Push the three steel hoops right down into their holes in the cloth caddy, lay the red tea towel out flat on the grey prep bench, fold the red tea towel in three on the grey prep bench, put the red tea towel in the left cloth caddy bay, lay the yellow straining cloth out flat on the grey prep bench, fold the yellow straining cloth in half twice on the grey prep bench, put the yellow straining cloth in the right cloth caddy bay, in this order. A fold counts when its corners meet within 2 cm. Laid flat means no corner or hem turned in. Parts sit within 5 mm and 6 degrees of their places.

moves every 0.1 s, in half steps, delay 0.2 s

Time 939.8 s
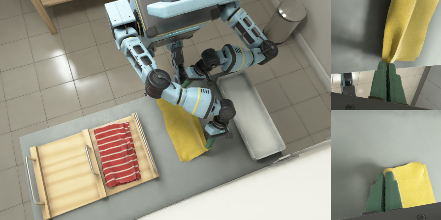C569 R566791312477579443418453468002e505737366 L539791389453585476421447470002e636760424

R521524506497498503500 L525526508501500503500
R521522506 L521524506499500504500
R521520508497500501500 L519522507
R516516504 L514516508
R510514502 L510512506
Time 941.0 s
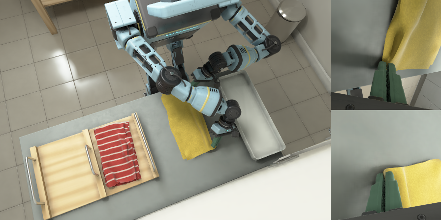C569 R575800315476577441419451469002e517745374 L548800393450583475423444470002e645767437

R503496503 L504492501
R505494508 L508492501
R508486514501500496500 L516486504
R512476520504500491500 L523476507501500498500
R508464523510502485500 L529462509503500493500
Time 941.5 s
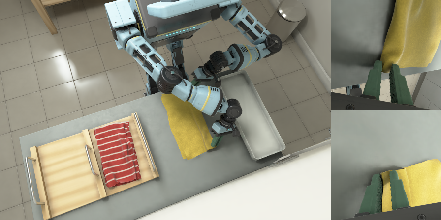C569 R575799315475576441419450469014e518744375 L549799393450583475423444470014e646766438

R504458523514502482500 L527456508505500487500
R499468513510502487500 L516470504504500489500
hold
L503502499
hold
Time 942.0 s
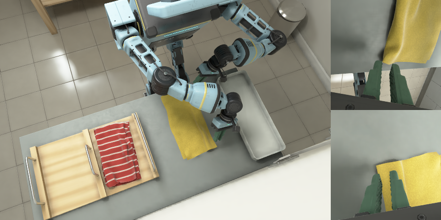C569 R577790321484583447413463467014e512738370 L555790395456587477419450469014e648759438

hold
hold
R488498504501506496504 L508494497498506499504
R473494509505512491500 L516490493495514496500
R463488507508520486500e454498469 L517488489493520491500
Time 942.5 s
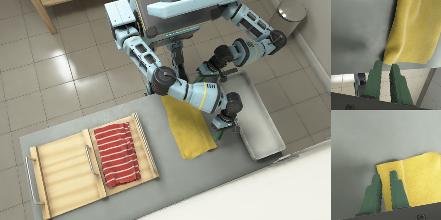C569 R577790321484583447413463468014e511738370 L555790395456587477419450469014e648759438

R460486508509526482500 L518486486492526488507e504476495
R456484509510530480500 L524482483492528488500
R456482509511530478505 L528482483490528487503
R453490512512528481500 L527486485490528487500
R453488512510528480500 L525484484490528487503
